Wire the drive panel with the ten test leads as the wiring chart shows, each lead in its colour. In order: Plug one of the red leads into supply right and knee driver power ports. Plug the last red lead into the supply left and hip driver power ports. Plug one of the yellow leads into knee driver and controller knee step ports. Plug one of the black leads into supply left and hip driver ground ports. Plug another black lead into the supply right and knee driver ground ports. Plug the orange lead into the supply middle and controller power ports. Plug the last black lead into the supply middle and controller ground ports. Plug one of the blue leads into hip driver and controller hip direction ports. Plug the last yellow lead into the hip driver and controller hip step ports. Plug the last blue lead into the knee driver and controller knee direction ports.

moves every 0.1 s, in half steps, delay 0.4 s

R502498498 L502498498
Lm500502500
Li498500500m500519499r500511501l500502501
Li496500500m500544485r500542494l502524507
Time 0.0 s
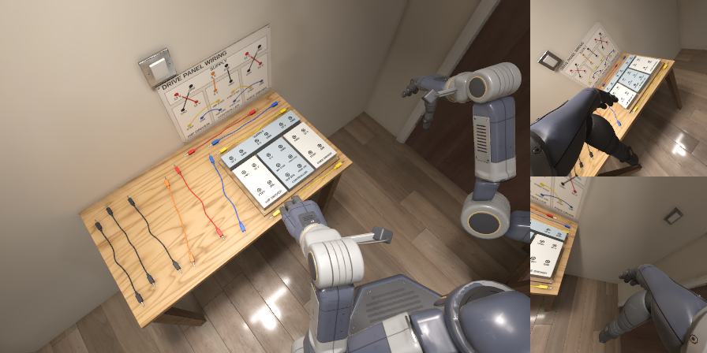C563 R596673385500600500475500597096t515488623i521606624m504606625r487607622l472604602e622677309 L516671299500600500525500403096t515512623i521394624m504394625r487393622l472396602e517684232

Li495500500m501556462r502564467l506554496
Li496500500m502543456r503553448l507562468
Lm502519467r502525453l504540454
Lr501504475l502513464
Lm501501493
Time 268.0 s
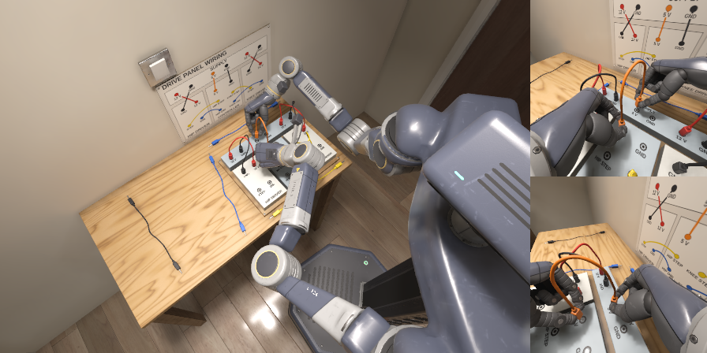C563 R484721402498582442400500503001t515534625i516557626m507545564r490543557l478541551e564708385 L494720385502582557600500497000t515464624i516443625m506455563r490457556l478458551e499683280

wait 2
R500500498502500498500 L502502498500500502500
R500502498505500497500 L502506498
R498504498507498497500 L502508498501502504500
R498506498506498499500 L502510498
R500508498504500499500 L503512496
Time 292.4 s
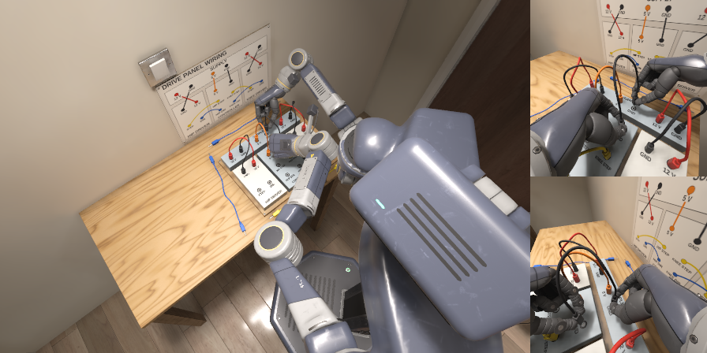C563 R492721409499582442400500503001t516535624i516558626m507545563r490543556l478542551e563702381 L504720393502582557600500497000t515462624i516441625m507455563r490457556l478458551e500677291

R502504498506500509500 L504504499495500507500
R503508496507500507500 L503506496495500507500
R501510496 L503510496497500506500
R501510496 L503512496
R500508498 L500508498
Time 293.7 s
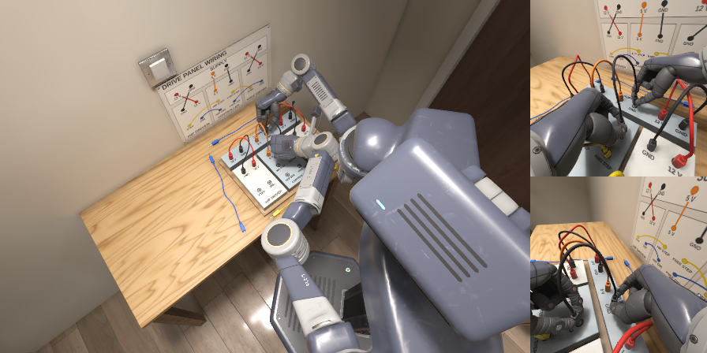C563 R492724409494584447400494503001t516535624i516558626m507545563r490543556l478542551e564704378 L505724393497584554600506497000t516462624i516441625m507455563r490457556l478458551e504677292

Rm500501499r500500499l500500499 Lt505462478r500499500
R501502496i503480492 L500504498m500500499
R501508496 L503510496
R501514496t504522491i498476488 L503518494
R502520498t506526489i504472486 L503526494
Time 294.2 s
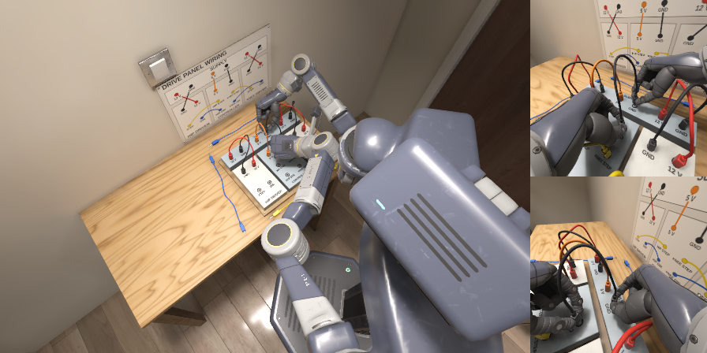C563 R492724409494584447400495503000t515536623i519557626m507544564r490543557l479542552e564704378 L505724393497584554600506497000t516462623i516442625m507455563r490458557l478458551e504677292

R502524498t506530485i506469483 L503528496
R505526497t506534482i507465480 L503534494
R505528497t506537479i508462476 L503538492
R505524497t506538478i508460474 L503532494t504462477i508539476r499500499
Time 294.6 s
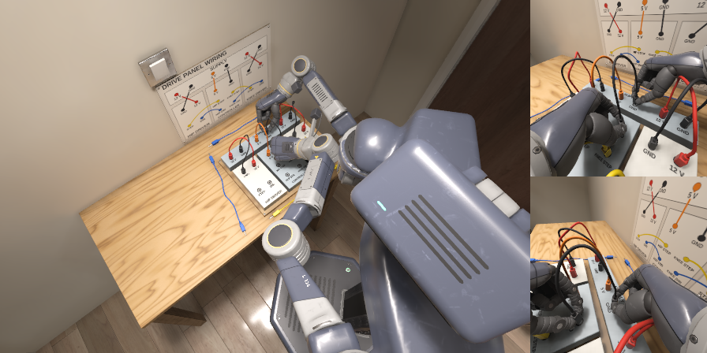C563 R492726409494585447400494503000t514536623i516557626m507545563r490543556l478542551e564705377 L505725393496584555600506497000t516461623i516441625m507455563r490457556l479458551e504678292

R503522496500500498500t505537479i509459473 L501530494
Rt505535480
hold
hold
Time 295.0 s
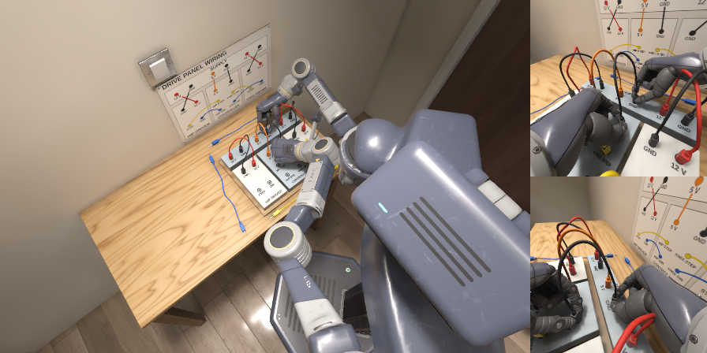C563 R492728409493585447400493503000t516538622i516558626m507545563r490543556l478542551e563706377 L505728393496583556600507497000t519459623i516440625m507455563r490457556l479458551e505679292

hold
Le511516496
Le516526493
Le518528491
R501518496 Le518526491
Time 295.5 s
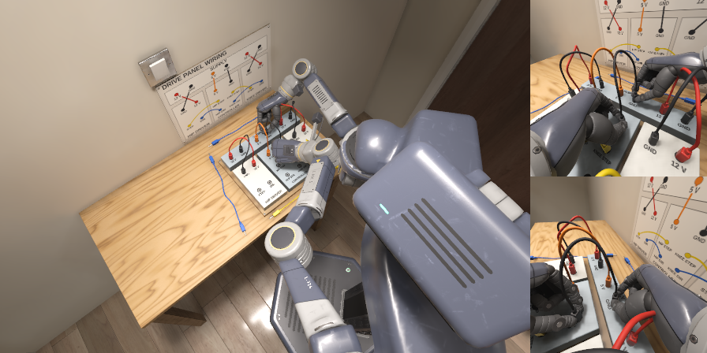C563 R493728409492585447400493503000t517540622i516560626m507545563r490543556l478542551e563706376 L506728393496583556600507497000t520457622i516438625m507455563r489457556l478458551e506680292

hold
hold
hold
R501506496 L499510496
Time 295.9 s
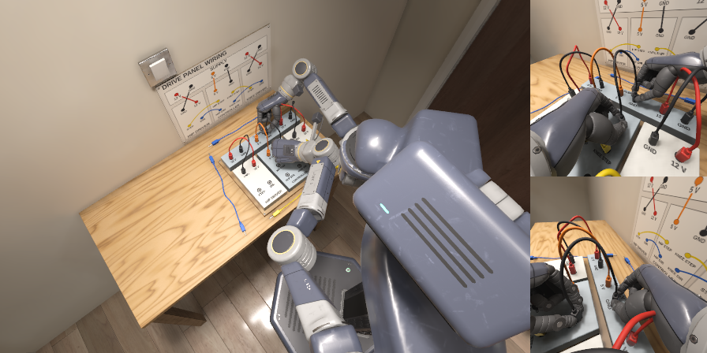C563 R493728409493585447400493503000t517540622i516560626m507545563r490543556l478542551e563706376 L506728393496583555600507497000t520457622i516438625m507455563r489457556l478458551e507683291

R501496496 L500496498
R500494498 L500494498
Rt505534481i509458474 Lt502466481l499500500
R503496496t503525488i507466482m500500502r500499502l500499501 L501496496t500476488i506534484m500500502r500501502l500501501
R503496496t500507498i502486495m500498506r500497504l500499503 Lt498495498i502515495m500501507r500501504l501501502
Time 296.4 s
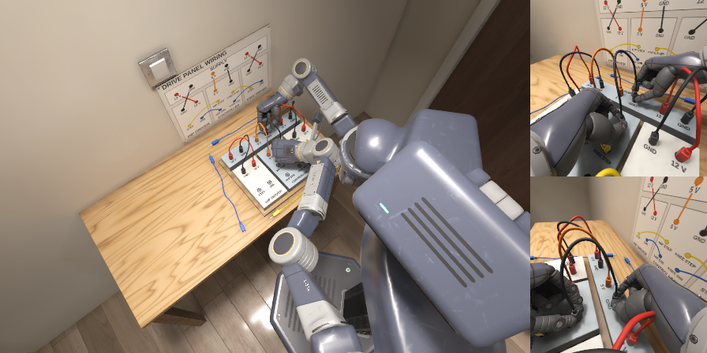C563 R493728409493585447400494503000t516540622i516560626m507545563r490543556l478542551e563706376 L506728393496583555600507497000t520457622i516438625m507455563r489457556l478458551e508684290

Rt500493502i500501499m500497508r500498508l501498507 Lt497509502i500501500r501503507l502503506
Rt500492502i500504500m499499508r500499507 Lt496511502i499499500m499501509r500502508l501502507
Rt500491502r500500505 Lt496511502i500498500
Rt500494501i500503500m500501503l500500502 Lt498506501m500500505
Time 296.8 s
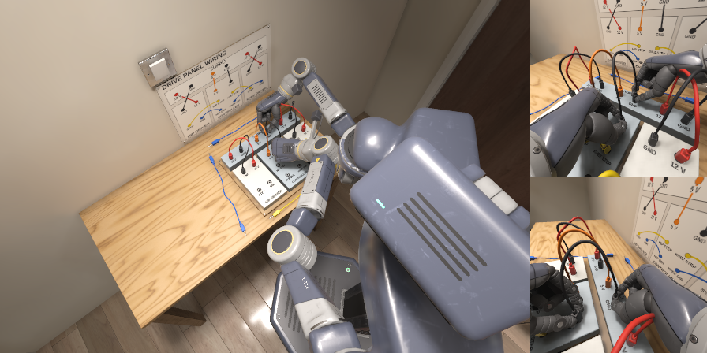C563 R493728409494585447400494503000t515539622i516559626m507545563r490543557l478541551e563706376 L506728393497584554600506497000t519458622i516438625m507455563r489457556l477458551e508684290

Rt500498500i499501500m500500502r500500501l500500502 Lt500501500r500500502l500500501
Rt500501500i499500500m500500502r500500501 Ll500500501
R500496500
R502490502t500499500i500501500 L501496494t500501500i499499500
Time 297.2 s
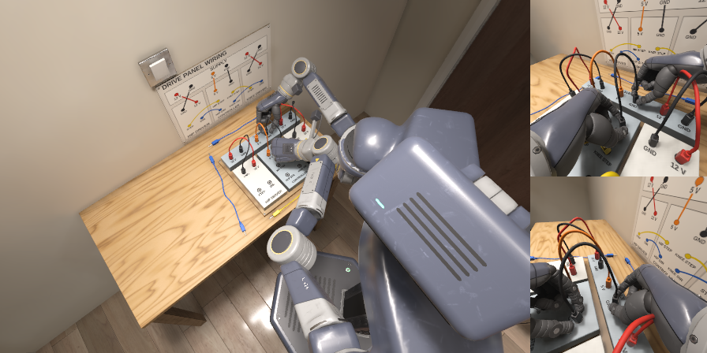C563 R493727409494585447400494503006t515532624i516563626m506543572r490540565l479539558e564706376 L505727393497584554600506497007t515468625i515437626m506457572r490460565l479461558e508684290

R504476511 L502484488
R505458519e503474529 L504472480
R504438521e504466535 L502462476500502500500
R505432517e500466533 L501468482
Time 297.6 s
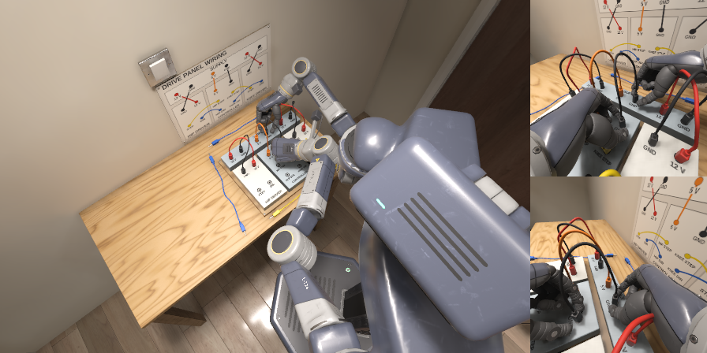C563 R493727409494585447400494503008t515530625i515564626m506543574r490540566l479539560e564705377 L506727393497584554600506497008t515470625i515436626m507457575r490460566l478461559e508684290

R503454507
R502484500
hold
hold
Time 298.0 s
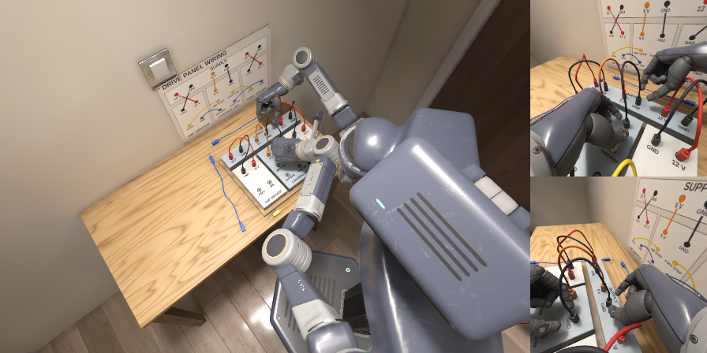C563 R493721412494585447400494503010t515529624i515565626m506544574r490540566l479539560e564701382 L506723390497584554600506497010t515471625i515435626m507457575r490460566l478461560e504685289

R500498498
hold
Le509508497
Le517518495
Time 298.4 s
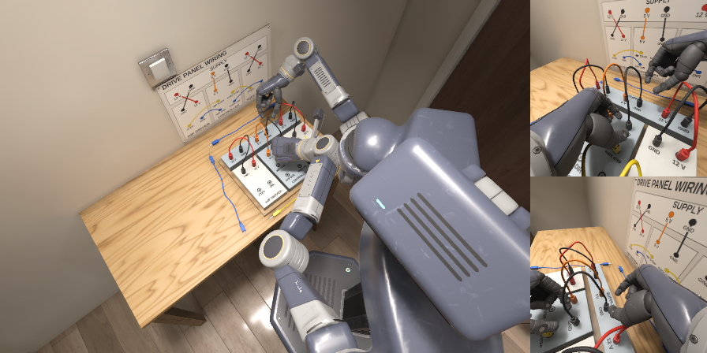C563 R494713414494585447400494503010t515529624i515565626m506544574r490540566l479539560e564698384 L506720389497584554600506496010t515471625i515435626m507457575r490460566l478461560e503685288

Le523522494
Le525522494
Le528522493
Le525518494
hold
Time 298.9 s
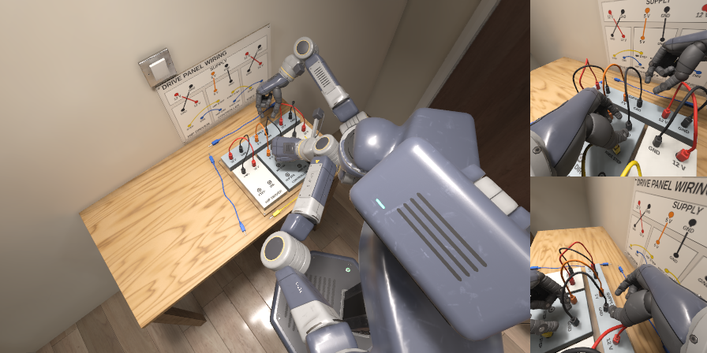C563 R493713414494585447400494503010t515529624i515565626m506544574r490540566l479539560e564698384 L506720389497584554600505496010t515471625i515435626m507457575r490460566l478461560e505687288

hold
hold
R502482498 L500490498500508500500
R503462496 L498478498500516500500
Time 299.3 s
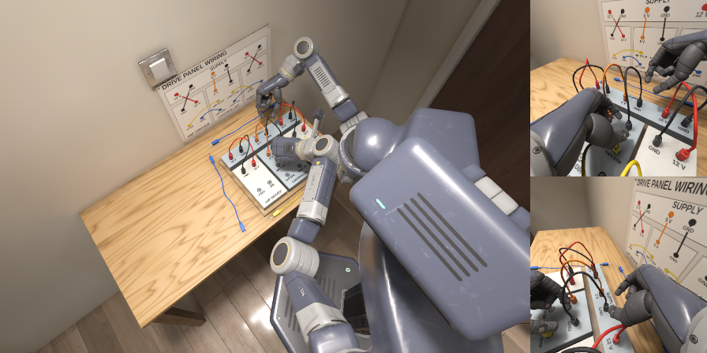C563 R494713414494585447400494503010t515529624i515565626m506544574r490540566l479539560e564698384 L506720389497584554600505496010t515471625i515435626m507457575r490460566l478461560e510692286

R501438496 L499460496502522500500
R500420498 L499444496502528500500
R502410498e499458530 L498426498500528500500
R501412496e499456530 L494410497500526500500
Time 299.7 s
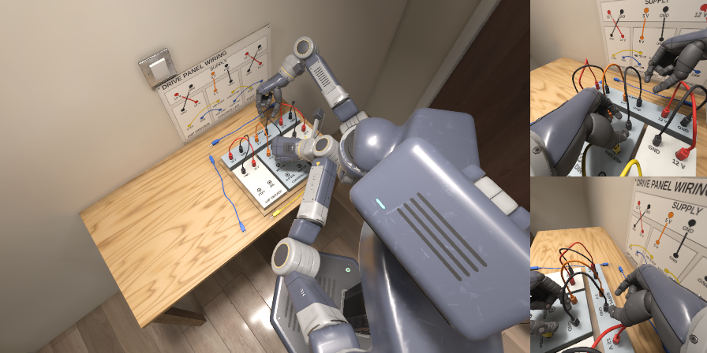C563 R494712414494585447400494503010t515529624i515565626m506544575r490540566l479539560e564698384 L506720389499584554600506494010t515471625i515435626m507457575r490460566l478461560e510693286

R501432496 L489400494500522500500
R500454498 L483402493500520500500
R502476498 L485420493500516500500
L489446494500510500500
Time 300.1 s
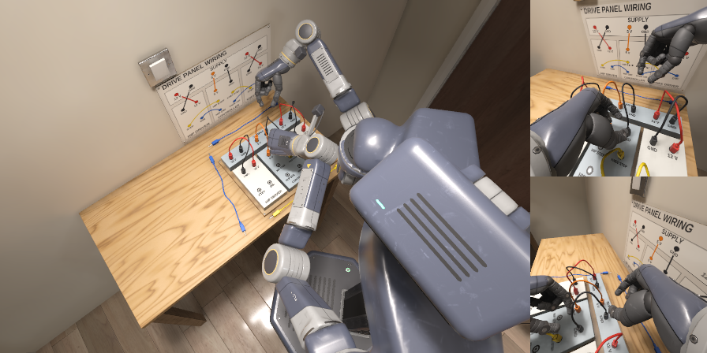C563 R494698414494585447400494503010t515529624i515565626m506544575r490540566l479539560e563691389 L506711389508584554597506477010t515471625i515435626m507457575r490460566l478461560e504693283

L497472495
L501490496
hold
hold
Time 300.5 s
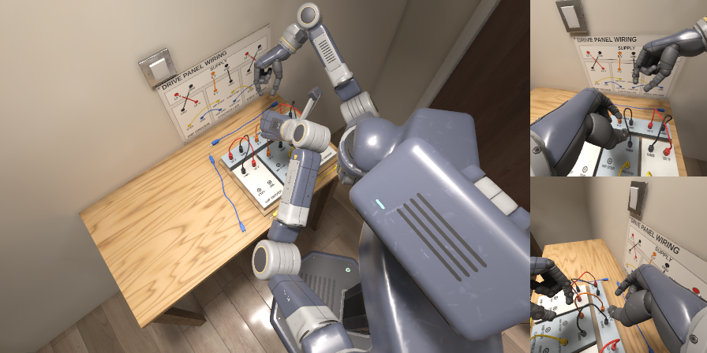C563 R493685414494585447400495503010t515529624i515565626m506544575r490540566l479539560e563686393 L503690388516584552592506462010t515471625i515435626m507457575r490460566l478461560e498687285

hold
hold
L502502498
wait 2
L501498496
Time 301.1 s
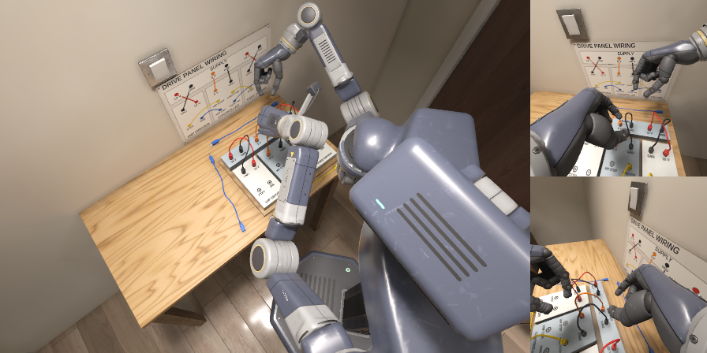C563 R494685414494585447400494503010t515529624i515565626m506544575r490540566l479539560e563686393 L502685387518584551591506459010t515471625i515435626m507457575r490460566l478461560e497685286

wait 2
B500502495
B499507487
B498512477
B498516468
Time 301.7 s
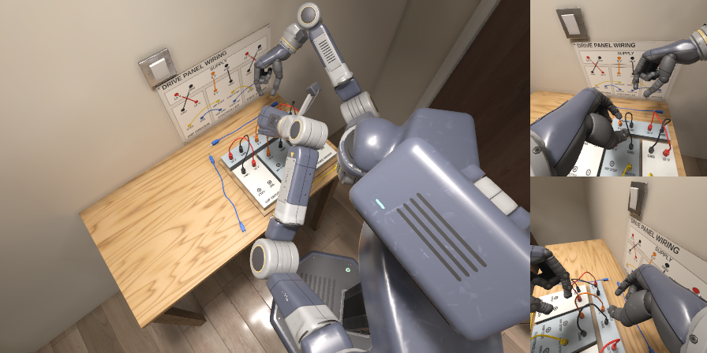C563 R494685414494585447400494503010t515529624i515565626m506544575r490540566l479539560e563686393 L502685387518584551591506459010t515471625i515435626m507457575r490460566l478461560e497686286

B498520460
B498524452
B497528444
B497531438
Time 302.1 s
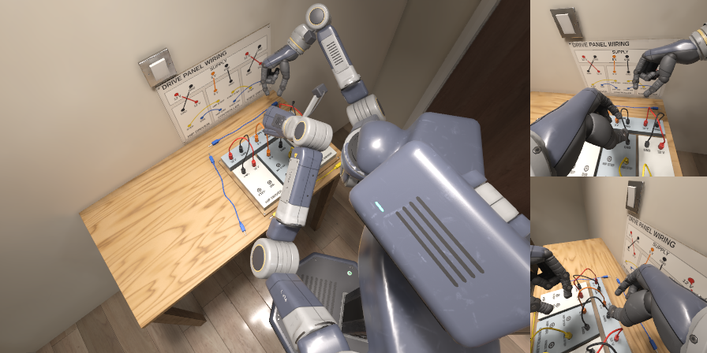C563 R499685414492585447400495507010t515529624i515565626m506544575r490540566l479539560e567686390 L506685387520584550589505456010t515471625i515435626m507457575r490460566l478461560e498686285

B497534432
B497536427
B497538424
B498540422
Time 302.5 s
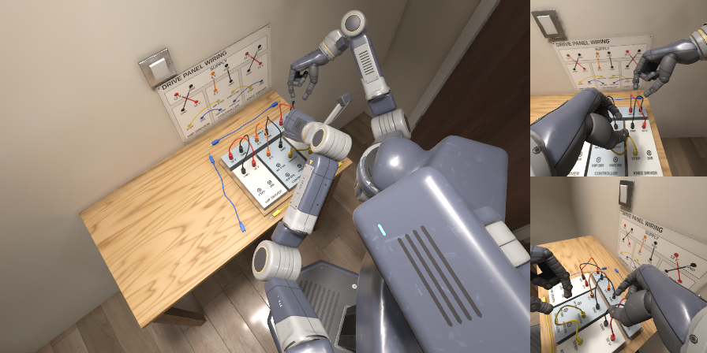C563 R522685410483585449403495523010t515529624i515565626m506544575r490540566l479539560e582686377 L524685382528584546581506441010t515471625i515435626m507457575r490460566l478461560e499686283

B498540420
B497540420
B497539421
B497539423
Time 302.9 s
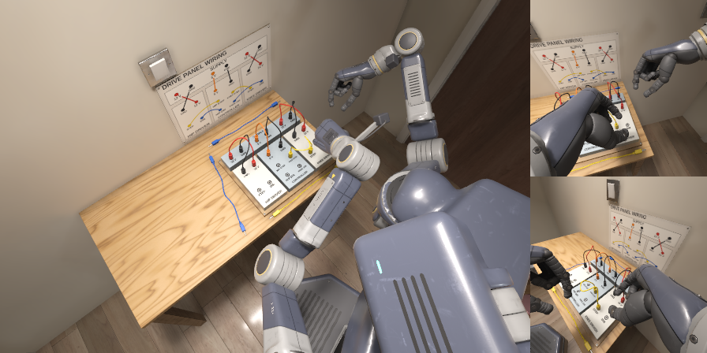C563 R550685398472585455411494545010t515529624i515565626m506544575r490540566l479539560e602686353 L547685370538584539566506425010t515471625i515435626m507457575r490460566l478461560e500686280

B497537426
B497535430
B497532435
B498529442
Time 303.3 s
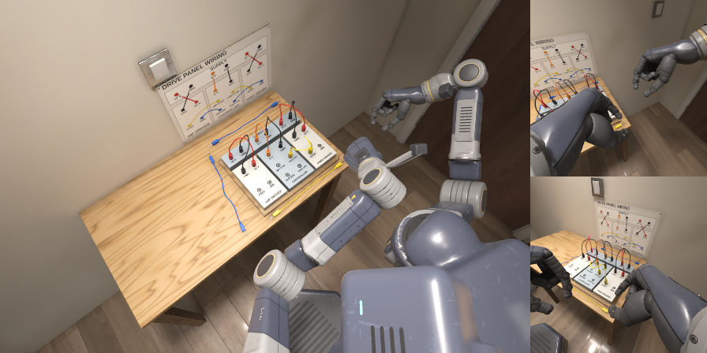C563 R578685378462585463424494565010t515529624i515565626m506544575r490540566l479539560e617686322 L567685352546584529545506411010t515471625i515435626m507457575r490460566l478461560e500686276

B498525449
B498522456
B498518465
B498513474
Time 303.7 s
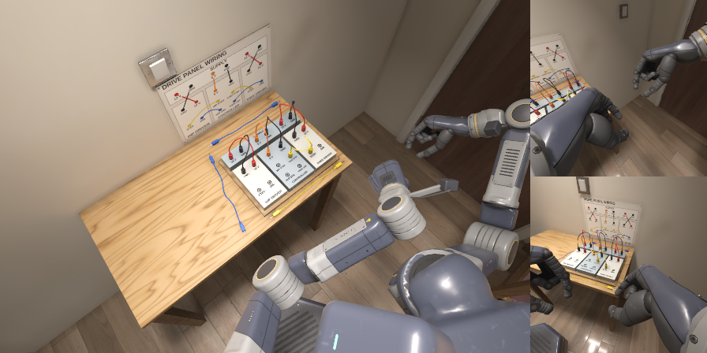C563 R595685359456585471438494578010t515529624i515565626m506544575r490540566l479539560e623686293 L579685335551584520528506404010t515471625i515435626m507457575r490460566l478461560e499685273

B499508483
B499504492
hold
hold
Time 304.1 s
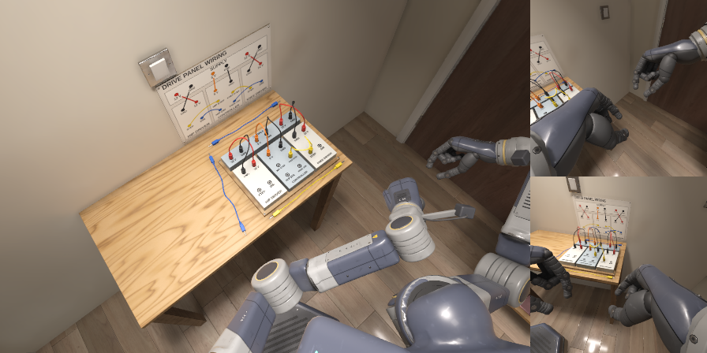C563 R605685343452585477449494586010t515529624i515565626m506544575r490540566l479539560e624686274 L586685322553584513515506401010t515471625i515435626m507457575r490460566l478461560e498685271

hold
hold
L487498502500500502500t500506500i500495500
L476498510501502504500t500510500i500491500
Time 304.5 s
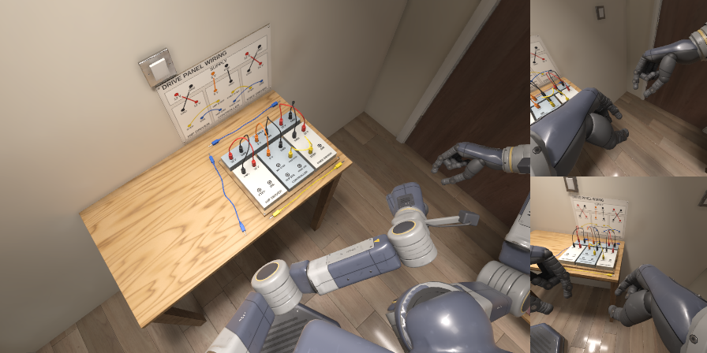C563 R607685339451585478452494587010t515529624i515565626m506544575r490540566l479539560e624686269 L588685318553584511511506401010t515471625i515435626m507457575r490460566l478461560e498685270

L453500522501504508500
L433502533502506513500
L418502540501506514500
L411502545501508516500
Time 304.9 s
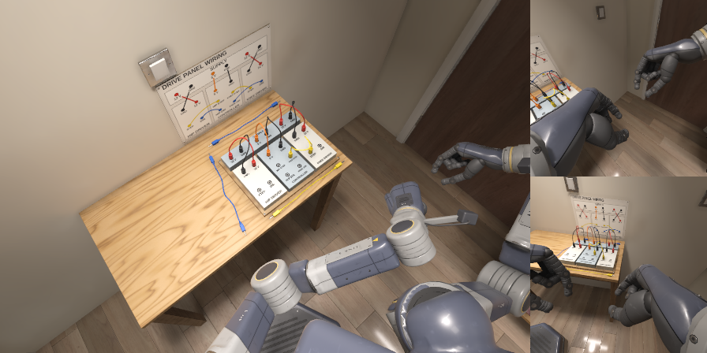C563 R607685339451585478452494587010t515529624i515565626m506544575r490540566l479539560e624686269 L587685319553584511511506401011t515472625i515434626m507457575r490460566l478461560e498686271

L408500547503508517500
L406500546503508517500
L406502546501508516500
L408502549501508516500e446494517
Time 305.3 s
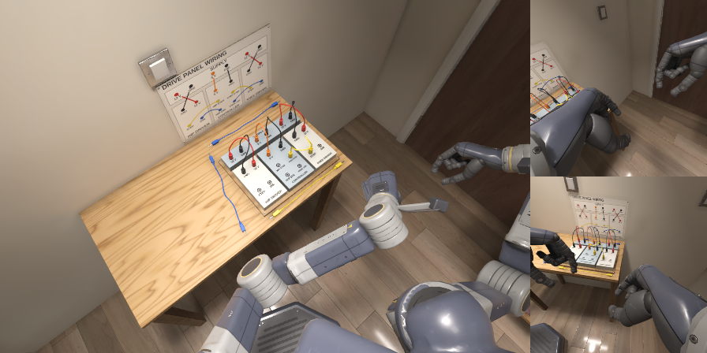C563 R607685339451585478452494587010t515529624i515565626m506544575r490540566l479539560e624686269 L573686326546588510507507401024t515480625i515426626m507457575r490460566l478461560e490688274

L408502547503506519500
L406502546503506519500
L408502547503508517500
L408502549503508517500
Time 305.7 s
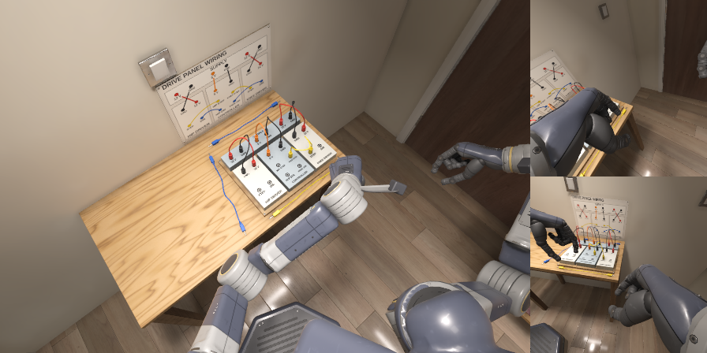C563 R607685339451585478452494587010t515529624i515565626m506544575r490540566l479539560e624686269 L550687338533594508499509400024t515480625i515426626m507457575r490460566l478461560e478689277

L406502546501508516500
L406502546501506516500
L408504547503506517500
L408502547503508517500
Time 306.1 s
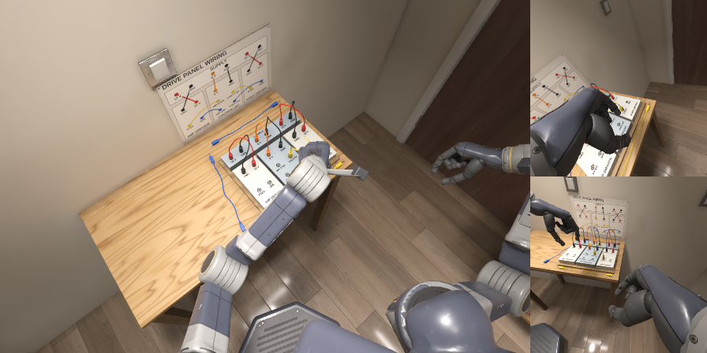C563 R607685339451585478452494587010t515529624i515565626m506544575r490540566l479539560e624686269 L532688348522597509493511401024t515480625i515426626m507457575r490460566l478461560e467688280

L407502544503508517500
L409502545503508517500
L408502547503506517500e464476508
L408502547503506517500e464472508
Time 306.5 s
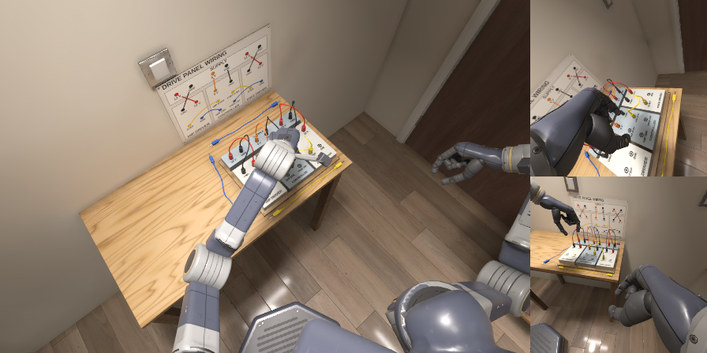C563 R607685339451585478452494587010t515529624i515565626m506544575r490540566l479539560e624686269 L509689360508599509485510402024t515480625i515426626m507457575r490460566l478461560e458686281

L406504546503508519500
L407504544503508517500
L409508543503506517500
L416514540503506517500
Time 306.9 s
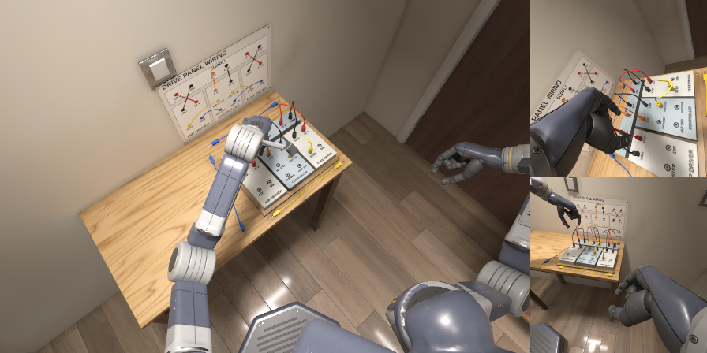C563 R607685339451585478452494587010t515529624i515565626m506544575r490540566l479539560e624686269 L488690371496599510478509403024t515480625i515426626m507457575r490460566l478461560e450682283

L426532527503508517500
L436554515503508517500
L449576503503508517500
L459588493503508517500
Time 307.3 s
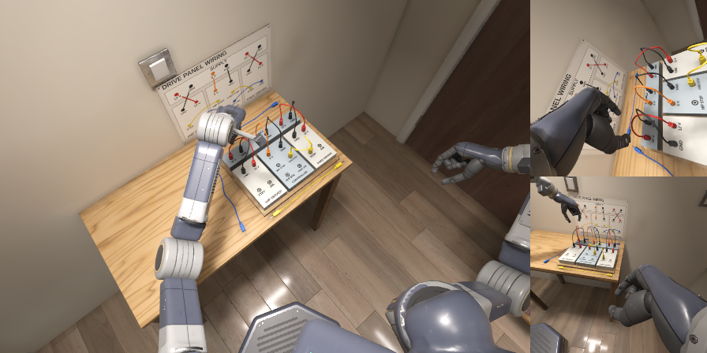C563 R607685339451585478452494587010t515529624i515565626m506544575r490540566l479539560e624686269 L470691380485598512472507404024t515480625i515426626m507457575r490460566l478461560e444676284

L461596489503506517500
L463596489503506517500
L465590490503508517500
L469580490503506515500
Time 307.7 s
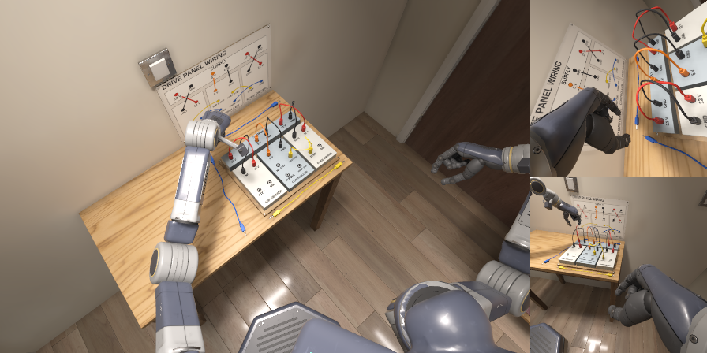C563 R607685339451585478452494587010t515529624i515565626m506544575r490540566l479539560e624686269 L454705385472595515465504407024t515480625i515426626m507457575r490460566l478461560e440678282

L477558492502504511500
L485536495501502506500
L492514497
L499504496
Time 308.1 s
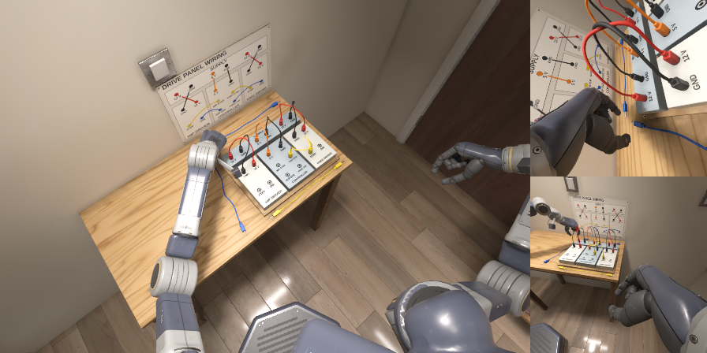C563 R607685339451585478452494587010t515529624i515565626m506544575r490540566l479539560e624686269 L446725383461590518459501409024t515480625i515426626m507457575r490460566l478461560e438688276

hold
hold
hold
hold
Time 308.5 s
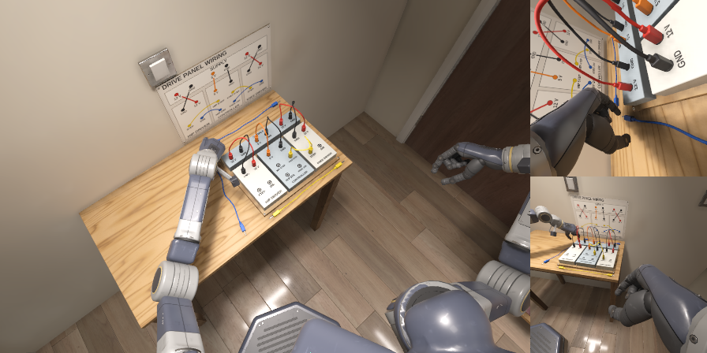C563 R607685339451585478452494587010t515529624i515565626m506544575r490540566l479539560e624686269 L443732383458588519458500409024t515480625i515426626m507457575r490460566l478461560e438692274

hold
L500496498
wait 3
L498508498500502500500
L498516498
L500524498
L498528498502500500500
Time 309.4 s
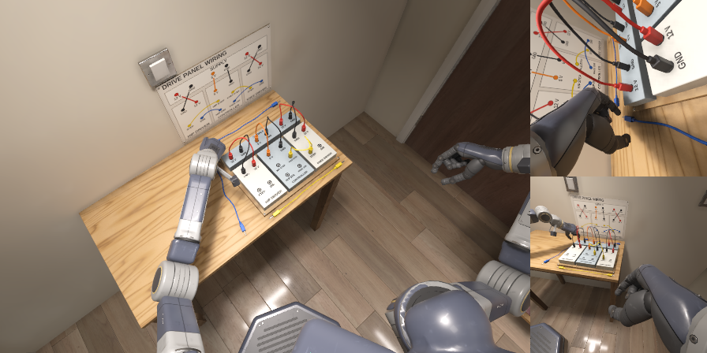C563 R607685339451585478452494587010t515529624i515565626m506544575r490540566l479539560e624686269 L443732383458588519458500409024t515480625i515426626m507457575r490460566l478461560e438691274

L493524495
L483516491
L468506484e480504488
L459496478
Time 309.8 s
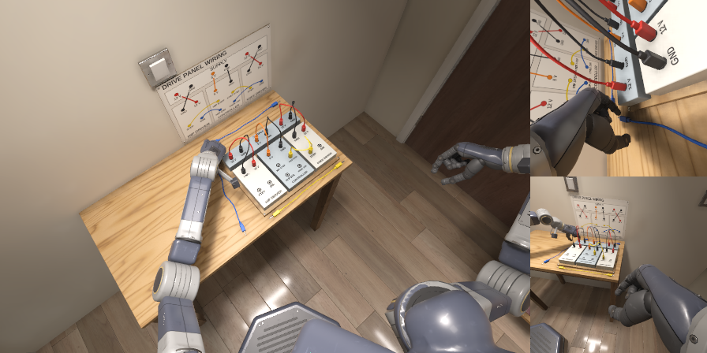C563 R607685339451585478452494587010t515529624i515565626m506544575r490540566l479539560e624686269 L443736383458588520457500410024t515480625i515426626m507457575r490460566l478461560e439692274

L467482482500502500500
L480470488502504502500t500493500i500506500
L493470495505510505500
L499482496508518510500t500493500i500507500
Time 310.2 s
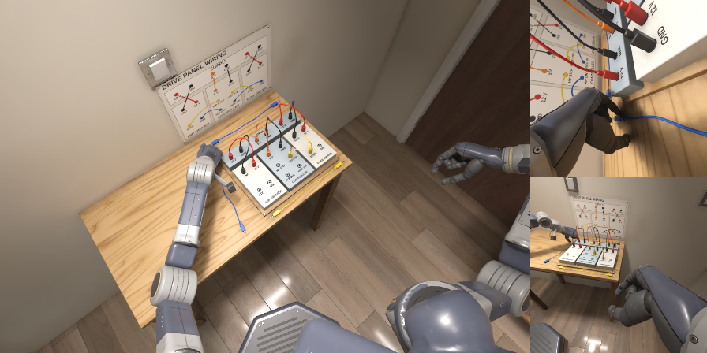C563 R607685339451585478452494587010t515529624i515565626m506544575r490540566l479539560e624686269 L440739381457588520457500409024t515480625i515426626m507457575r490460566l478461560e437694271

L500492498512524512500t500497499i500504499
L498498498514526513500t501492498i501509498m500500498r500500498l501500499
L498498498514528513500t500497499i500504499m500500499r500500499l501500500
L498500498514530515500t501492498i501509498m500500498r500500498l500500498
